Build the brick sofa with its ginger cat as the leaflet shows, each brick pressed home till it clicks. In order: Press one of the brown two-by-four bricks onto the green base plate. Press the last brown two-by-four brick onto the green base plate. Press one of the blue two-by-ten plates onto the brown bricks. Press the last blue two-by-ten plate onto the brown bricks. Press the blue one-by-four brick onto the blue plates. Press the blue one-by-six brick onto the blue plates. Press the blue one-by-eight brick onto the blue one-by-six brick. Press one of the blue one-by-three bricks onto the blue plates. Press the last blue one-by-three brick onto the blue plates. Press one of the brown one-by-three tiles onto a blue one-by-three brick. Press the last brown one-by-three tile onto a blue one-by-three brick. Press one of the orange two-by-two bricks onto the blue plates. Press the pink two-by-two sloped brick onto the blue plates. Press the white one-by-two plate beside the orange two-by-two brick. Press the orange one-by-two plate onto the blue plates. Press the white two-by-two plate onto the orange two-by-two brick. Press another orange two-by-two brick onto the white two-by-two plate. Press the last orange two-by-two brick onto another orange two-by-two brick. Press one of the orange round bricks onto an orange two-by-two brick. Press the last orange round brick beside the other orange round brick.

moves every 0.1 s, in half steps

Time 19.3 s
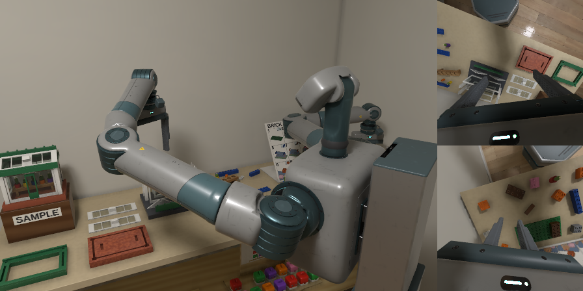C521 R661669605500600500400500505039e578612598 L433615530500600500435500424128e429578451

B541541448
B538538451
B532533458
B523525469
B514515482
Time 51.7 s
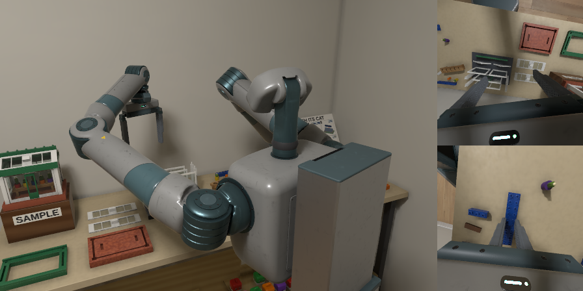C521 R557690574500600500448500585024e510556550 L424615552500600500422500437128e406578475

R502480499
R506458500500502500500
R527434508500508500500
R553426517500514500500
R582432532500520500500e562454522
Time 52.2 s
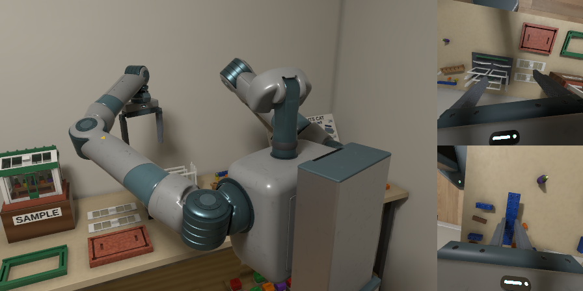C521 R562679576500600501453499588024e514548548 L424615552500600500422500437128e406578475

R601446541500522500500e571468541
R609462550498520499500e574486554
R609472556500514500500e573500558
R607480562501506498500e572510560
R606486565e572516560
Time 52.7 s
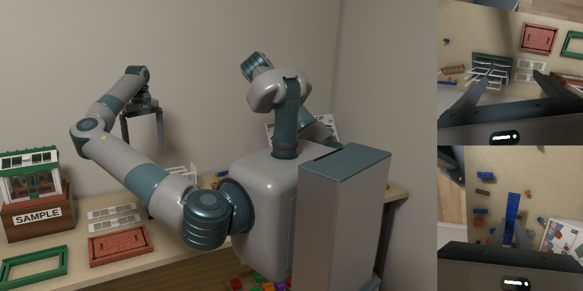C521 R584672587499600500463500593024e532544559 L424615552500600500422500437128e406578475

R606492567501496498500e574526563
R603496571501494498500e574530561
R602500573e575534559
R600502572502496499500e576538555
R602506573e578544553
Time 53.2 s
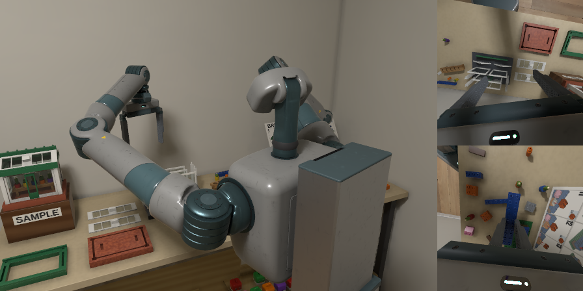C521 R607672603500600499460501592024e550550573 L424615552500600500422500437128e406578475

R598510572502502499500e577548551
R593514568
R583516561502504499500
R562522545
R542526529502502501500
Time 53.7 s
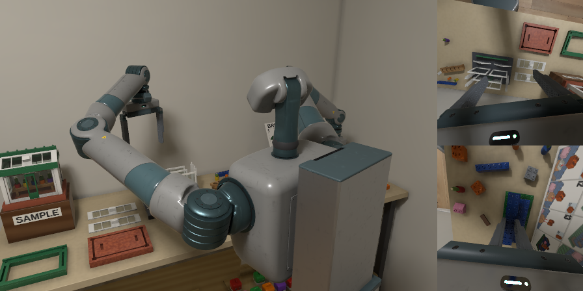C521 R627675618500600499461501592024e566561583 L424615552500600500422500437128e406578475

R521524514
R507516504
R500508500
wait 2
R499498496
hold
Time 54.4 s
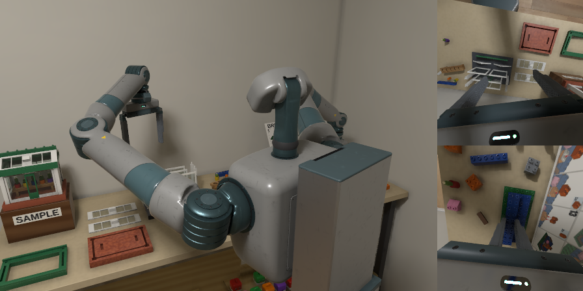C521 R630680620500600500462500592024e569564585 L424615552500600500422500437128e406578475

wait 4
R499496496
hold
hold
R499496498
hold
hold
R501502496
R503508497e506504502
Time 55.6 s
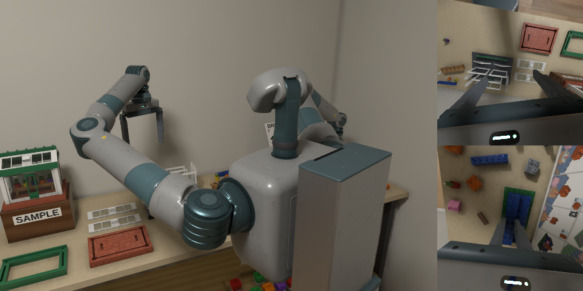C521 R629680620500600500462500592024e569564585 L424615552500600500422500437128e406578475

R503514497
R501514496
R500510500
R498506501
R497502503
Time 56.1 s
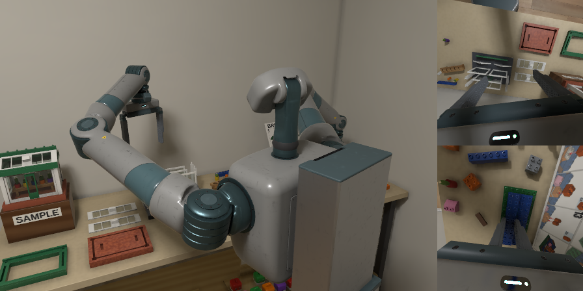C521 R630683621500600500462500592024e570566585 L424615552500600500422500437128e406578475

R498502499
hold
hold
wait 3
R501498498500500500515
R501496496500500500506
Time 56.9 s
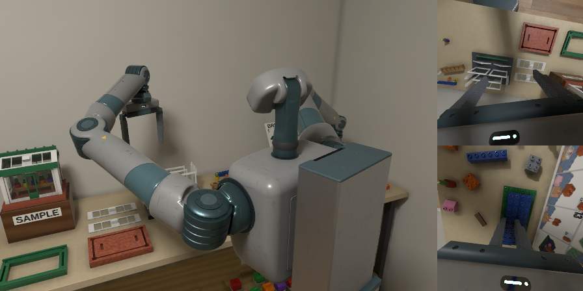C521 R629683621500600500462500592024e570566586 L424615552500600500422500437128e406578475

R501492496
R501486496
hold
hold
hold
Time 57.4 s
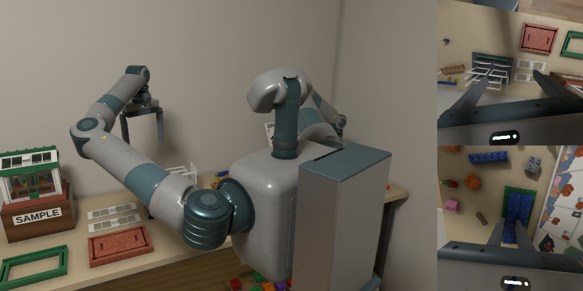C521 R630682621500600500462500592030e570565585 L424615552500600500422500437128e406578475

R499496498500500500478
hold
hold
hold
R501498498
R501504498
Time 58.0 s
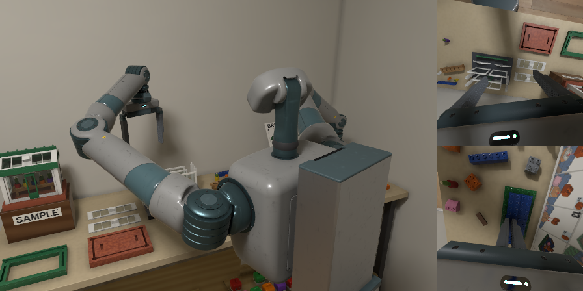C521 R630682621500600500462500592007e569565585 L424615552500600500422500437128e406578475

R501510498
R501512496
R501512498
R501518498
R501522498
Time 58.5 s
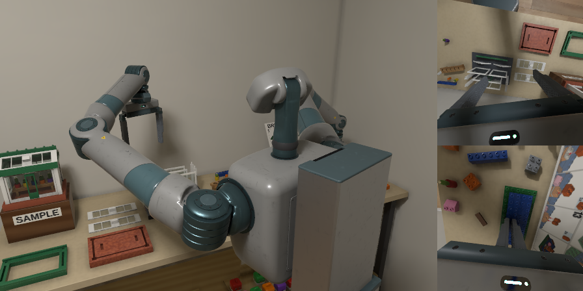C521 R630683621500600500462500592007e570566586 L424614552500600500422500437128e406578475

R501528498
R501528498
R501526498
R501524498
R501514498
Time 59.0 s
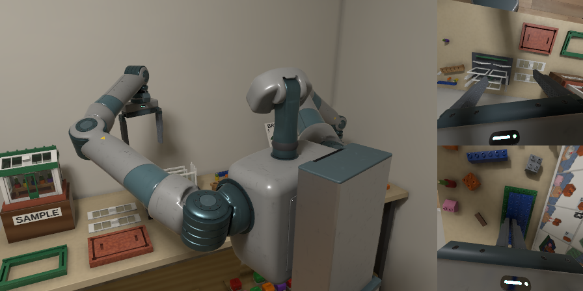C521 R630683621500600500462500592007e570567586 L423615552500600500422500437128e406578475

R501502496
R501500496e499496498
hold
hold
hold
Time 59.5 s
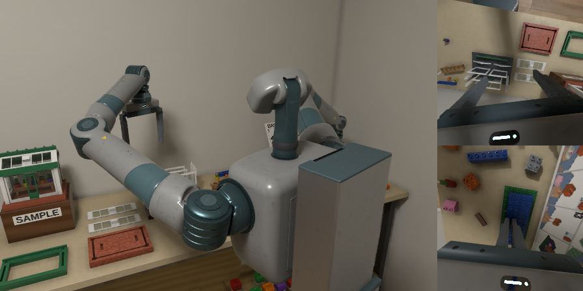C521 R630683621500600500462500592007e570566586 L424614552500600500422500437128e406578475

hold
R487484496
R468470495
R433460494
R401460489e415470472
R379466488500496500500
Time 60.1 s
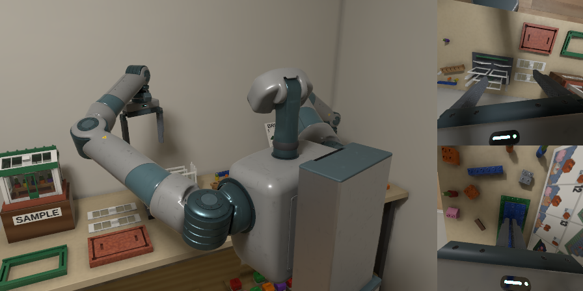C521 R620678620500600500462500592007e561562582 L424614552500600500422500437128e406578475

R372470489500494500529
R370478488500492500500e396484456
R368484489500488500500e401488453
R368488489499484502500
R368492489499480502500
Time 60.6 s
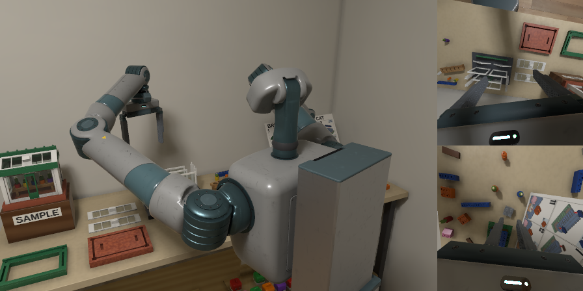C521 R590673618501600500455500589036e538556571 L424615552500600500422500437128e406578475

R368494489499476502500e412502450
R368498489500474500500e417504449
R367500493500472500500e422508451
R370504498499472502500e428516455
R373506516499472502500e439528466
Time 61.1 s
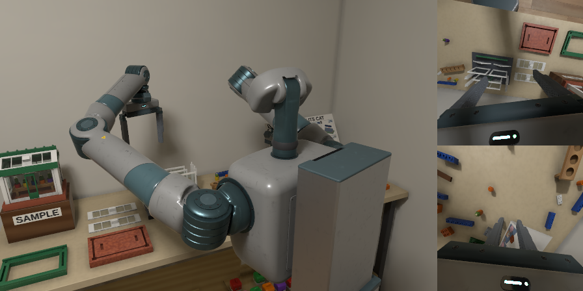C521 R563673617501600500440500580036e519557560 L424614552500600500422500437128e406578475

R381508537499476502500e451538482
R408512569e476554512
R437516597e501566540
R470520612501504502500e526574561
R489520611501508502500e539574567
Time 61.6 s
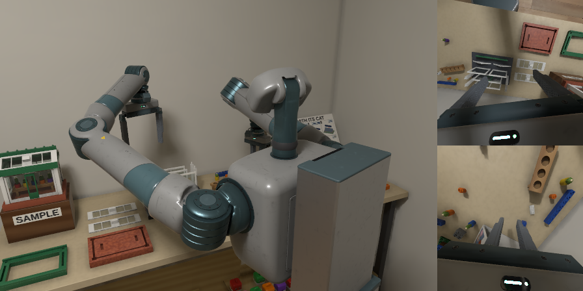C521 R540677633501600500430501572036e514568562 L424615552500600500422500437128e406578475

R502526588502508501500e539568561
R505526562502506501500
R503524532
R502518513e502536513
R501510502
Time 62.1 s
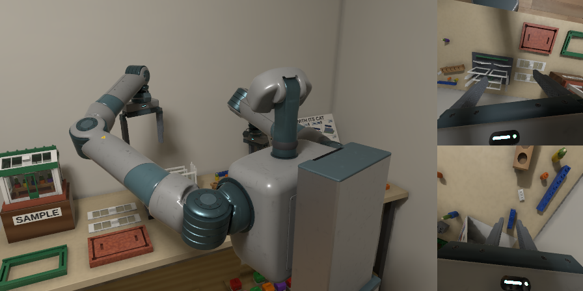C521 R540683646500600499433501575036e520579571 L424615552500600500422500437128e406578475

hold
hold
hold
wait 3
R499498498500504500500
R498498499500506500500
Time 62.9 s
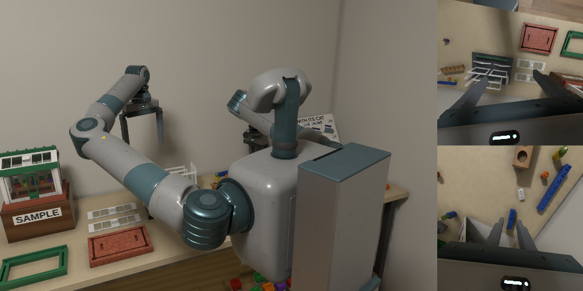C521 R540683646500600500434500575036e519580571 L424615552500600500422500437128e406578475

R496502499500508500500
R496508499502506501500
R499516498
R501522498
R501524496
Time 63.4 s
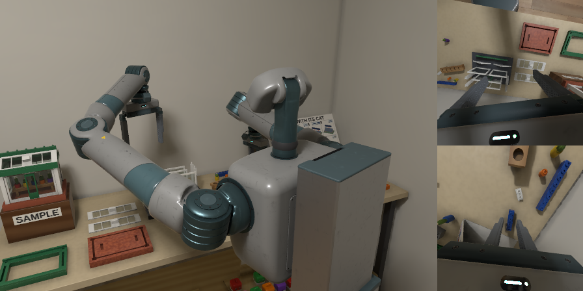C521 R540686646500600500437500578036e519582571 L424615552500600500422500437128e406578475

R501524498
R501518498
R501512498
R501506498
hold
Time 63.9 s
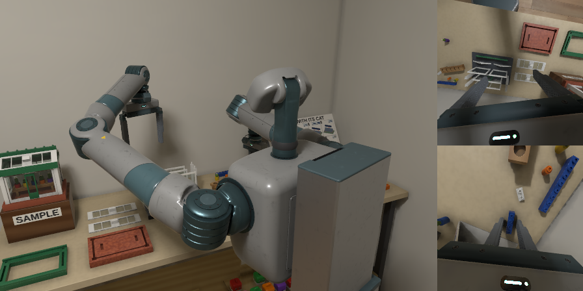C521 R540690646500600500437500578036e519585572 L424615552500600500422500437128e406578475

hold
R501496498500502500464
hold
R501498498500500500500
hold
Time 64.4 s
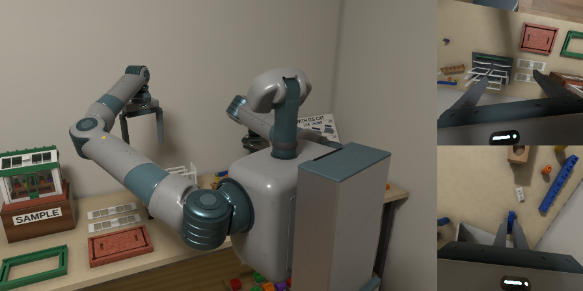C521 R540691647500600500437500578014e519586572 L424615552500600500422500437128e406578475

hold
hold
R499476496
R499454489500502500500e498472491
R495430465500504500500
R493418438500510500500
